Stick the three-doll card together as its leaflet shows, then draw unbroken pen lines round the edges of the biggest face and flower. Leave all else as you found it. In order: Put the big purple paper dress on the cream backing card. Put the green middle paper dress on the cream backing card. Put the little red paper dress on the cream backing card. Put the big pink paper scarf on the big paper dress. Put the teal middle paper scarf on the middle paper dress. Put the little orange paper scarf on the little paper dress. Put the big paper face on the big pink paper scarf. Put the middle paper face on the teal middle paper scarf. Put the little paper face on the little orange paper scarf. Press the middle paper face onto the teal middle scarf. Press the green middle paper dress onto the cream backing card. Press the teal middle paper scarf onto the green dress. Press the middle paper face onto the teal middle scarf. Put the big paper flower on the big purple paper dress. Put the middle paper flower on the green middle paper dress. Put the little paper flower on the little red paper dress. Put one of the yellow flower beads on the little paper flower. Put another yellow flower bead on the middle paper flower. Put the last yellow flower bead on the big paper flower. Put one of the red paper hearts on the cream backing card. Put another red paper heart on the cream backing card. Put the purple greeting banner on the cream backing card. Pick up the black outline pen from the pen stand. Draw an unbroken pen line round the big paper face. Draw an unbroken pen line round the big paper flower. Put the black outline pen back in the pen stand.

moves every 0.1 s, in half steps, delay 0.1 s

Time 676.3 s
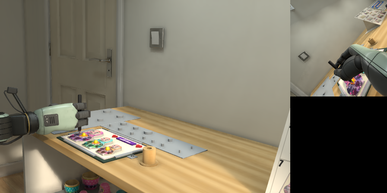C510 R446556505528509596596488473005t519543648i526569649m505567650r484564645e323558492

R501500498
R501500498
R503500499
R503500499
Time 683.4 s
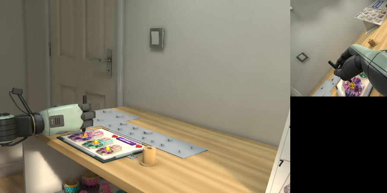C510 R451556504528509596596488473005t520543648i526569649m505566649r484563645e327558490

R501500503
hold
R501500503
hold
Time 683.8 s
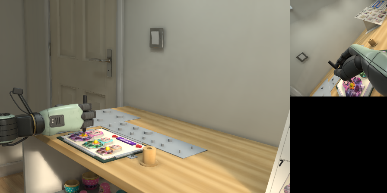C510 R451556504528509596596488473005t520543648i526569649m505566649r484563645e327558490

R501500503
hold
R502500501
R502500501
hold
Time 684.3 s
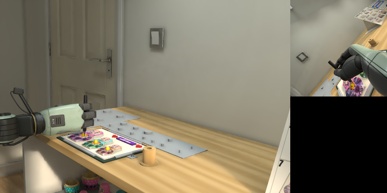C510 R451556505528509596596488473005t520543648i526569649m505566649r484563645e328558490

hold
hold
R501500503
hold
hold
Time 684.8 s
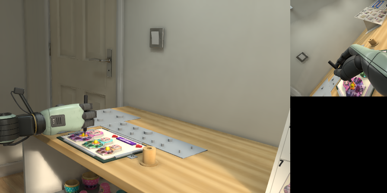C510 R451556505528509596596488473005t520543648i526569649m505566649r484563645e328558490

R502500501
R503500499
hold
hold
R503500499
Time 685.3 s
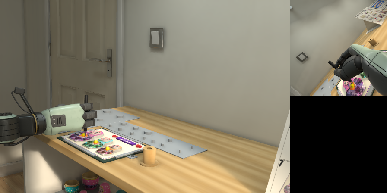C510 R452556505528509596596488473005t520543648i526569649m505566649r484563645e328558490

hold
R503500499t502527489i500483493r499500500
hold
hold
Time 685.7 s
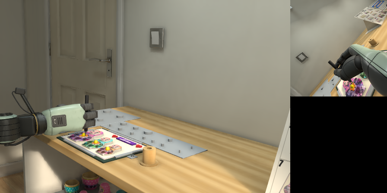C510 R452556505528509596596488473005t520543648i527569649m505566649r483563645e328558490

hold
hold
R502498501
hold
R503500499
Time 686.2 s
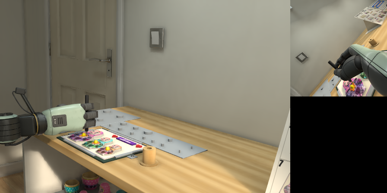C510 R452556505528509596596488473005t520543648i527568649m505566650r483564645e329558490

R503500499
R502500501
R502500501
R502500501
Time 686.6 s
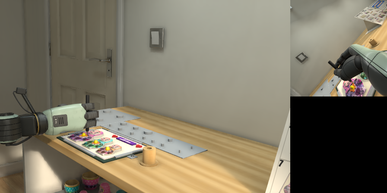C510 R453556505528509596596488473005t520543648i527568649m505566650r483564645e329558490

R501500503
R501502503
hold
R502500501
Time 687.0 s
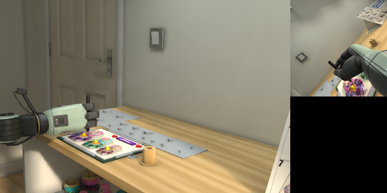C510 R453556505528509596596488473005t520543648i527569649m505566649r483564645e329558490

R501500503
hold
R499500502
R499498502
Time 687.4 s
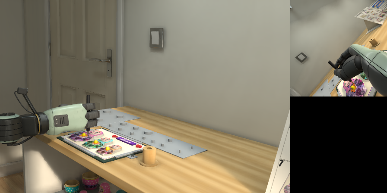C510 R453556506528509596596488473005t520543648i527568649m505566650r483564645e329558490

R498498504
hold
hold
R500500500
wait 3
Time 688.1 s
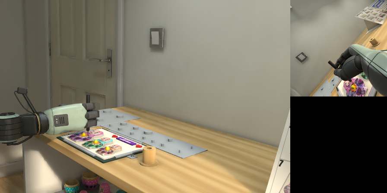C510 R453556506528509596596488473005t520543648i527568649m505566650r483564645e329558490

R498498499
R496498498
R495498496
R495500496
R495500496
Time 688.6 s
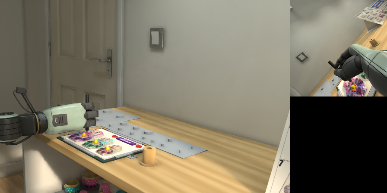C510 R452556505528509596596488473005t520543648i527568649m505566650r483564645e328558490

R495500496
R496500498
R498502499t501527489i500484493r501498500
hold
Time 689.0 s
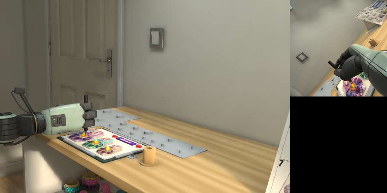C510 R451556505528509596596488473005t520543648i528568649m505566650r483564645e328558490

hold
hold
Ri498486494r500497499
hold
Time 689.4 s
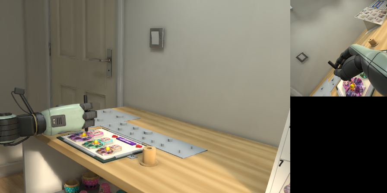C510 R452556505528509596596488473005t520543648i528568649m505566650r484564646e328558490

hold
Ri499484494r500499499
hold
hold
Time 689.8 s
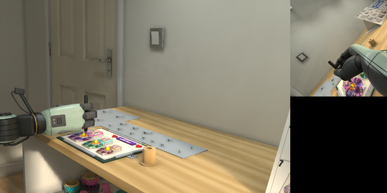C510 R452556505528509596596488473005t520543648i527569649m505566649r483563645e328558490

Rr501498499
hold
R501500498
hold
hold
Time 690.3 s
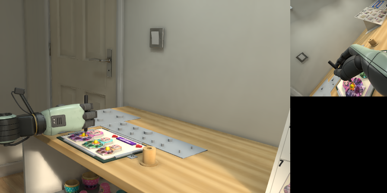C510 R452556505528509596596488473005t520543648i527568649m505566649r484563645e328558490

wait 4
R499498502
hold
R501500503
hold
hold
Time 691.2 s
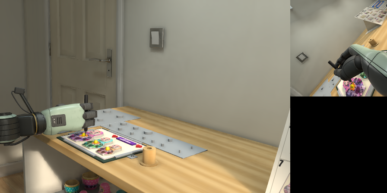C510 R452556505528509596596488473005t520543648i527568649m505566649r484563645e328558490

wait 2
R501500498
hold
R502500501
R502500501
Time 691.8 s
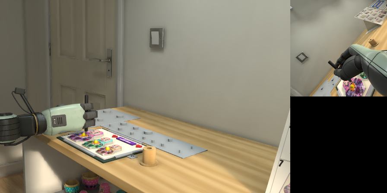C510 R452556505528509596596488473005t520543648i527568649m505566649r484563645e328558490

R502500501
R502500501
R502500501
R502500501
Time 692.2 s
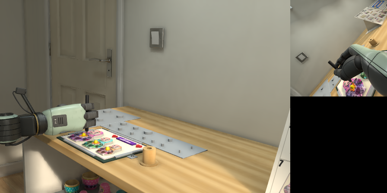C510 R453556505528509596596488473005t520543648i527568649m505566649r484563645e329558490

hold
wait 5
R498500499
hold
R498500499
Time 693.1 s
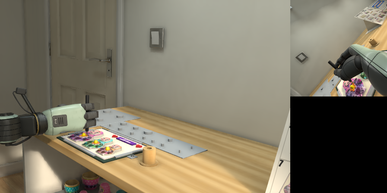C510 R452556505528509596596488473005t520543648i527568649m505566649r484563645e329558490

R496500500
R496498500
hold
R498500499
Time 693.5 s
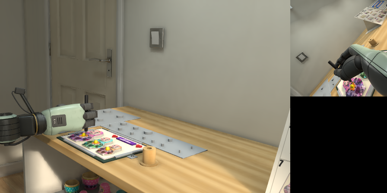C510 R452556505528509596596488473005t520543648i527568649m505566649r484563645e328558490

hold
R498500499
R498500499
hold
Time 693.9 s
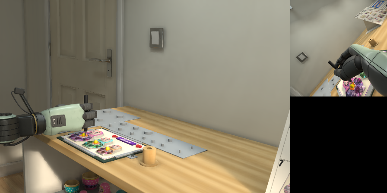C510 R451556505528509596596488473005t520543648i527568649m505566649r484563645e328558490

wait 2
R502500501
hold
R502498501
R502500501
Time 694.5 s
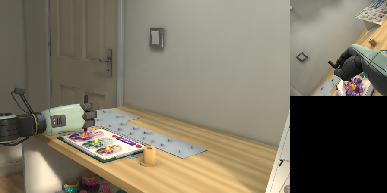C510 R452556505528509596596488473005t520543648i527568649m505566649r484563645e328558490

hold
hold
R502500501
hold
R502500501
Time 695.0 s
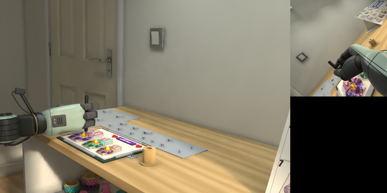C510 R452556505528509596596488473005t520543648i527569649m505566649r484563645e328558490

R502500501
R502500501
R504500502
hold
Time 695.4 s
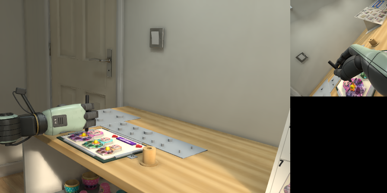C510 R453556505528509596596488473005t520543648i527569649m505566649r484563645e329558490

hold
R499500502
hold
R501500503
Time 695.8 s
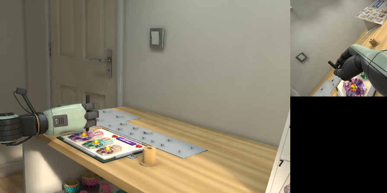C510 R453556505528509596596488473005t520543648i527569649m505566649r484563645e329558490

R501500503
R499500502
hold
hold
hold
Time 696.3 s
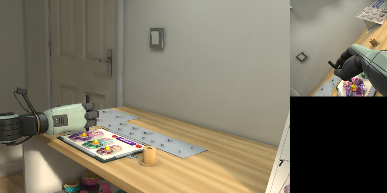C510 R453556506528509596596488473005t520543648i527568649m505566649r484563645e329558490

R499500502
hold
R498500504
hold
R498500504
hold
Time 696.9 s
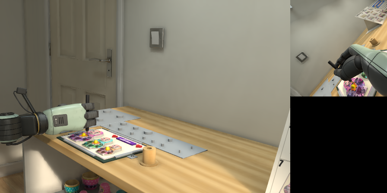C510 R452556506528509596596488473005t520543648i527568649m505566649r484563645e328558490

R497500501
R497500501
hold
R499500502
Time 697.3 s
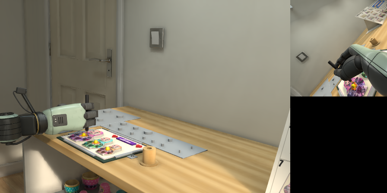C510 R452556507528509596596488473005t520543648i527568649m505566649r484563645e328558490

R497500501
R497500501
hold
hold
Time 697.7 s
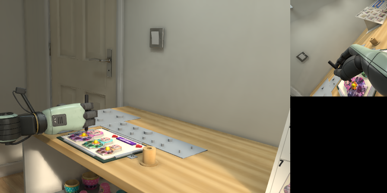C510 R452556507528509596596488473005t520543648i527568649m505566649r484563645e327558491

hold
R499500502
R498500504
hold
R499500502
R499500502
R500500504
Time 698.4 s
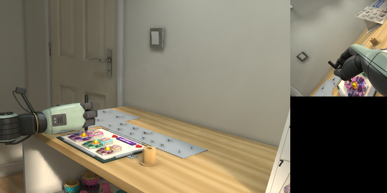C510 R451556507528509596596488473005t520543648i527568649m505566649r484563645e327558491

hold
R501500503
hold
R499500502
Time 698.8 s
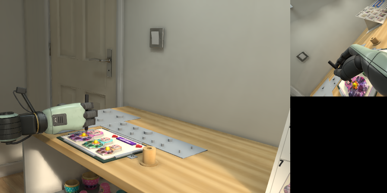C510 R452556508528509596596488473005t520543648i527568649m505566649r484563645e327558491

R498500504
R500500504
hold
hold
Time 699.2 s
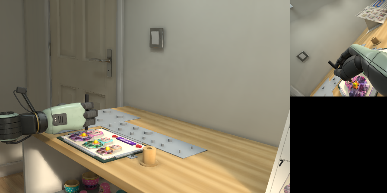C510 R452556509528509596596488473005t520543648i527568649m505566649r484563645e327558491

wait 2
R499500502
hold
R499500502
R497500501
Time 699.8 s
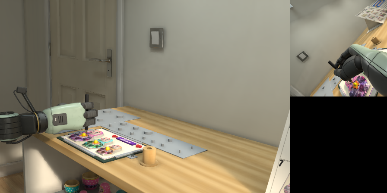C510 R451556509528509596596488473005t520543648i527568649m505566649r484563645e326558491

R497500501
R497500501
hold
R497500501
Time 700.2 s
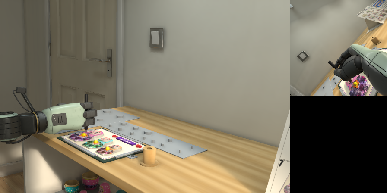C510 R451556509528509596596488473005t520543648i527568649m505566649r484563645e326558491

hold
R497500501
R497502501
R497500501
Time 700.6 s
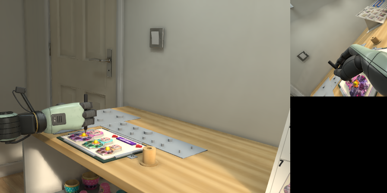C510 R450556509528509596596488473005t520543648i527568649m505566650r484563645e325558491

R498500499
R498500499
hold
hold
R498500499
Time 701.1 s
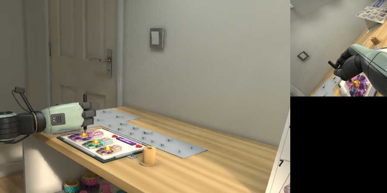C510 R450556509528509596596488473005t520543648i527568649m505566650r484563645e325558491

hold
R498502499
R498502499
R498502499
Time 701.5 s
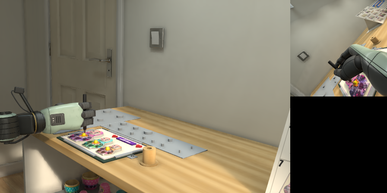C510 R450556509528509596596488473005t520543648i527568649m505566650r484563645e325558492

R498502499
R498502499
R498502499
hold
hold
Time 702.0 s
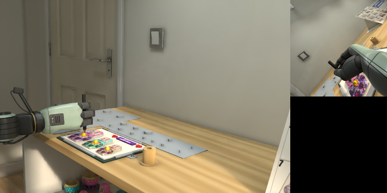C510 R449556509528509596596488473005t520543648i527568649m505567650r484563645e325558492

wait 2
R498500499
hold
R500500500
hold
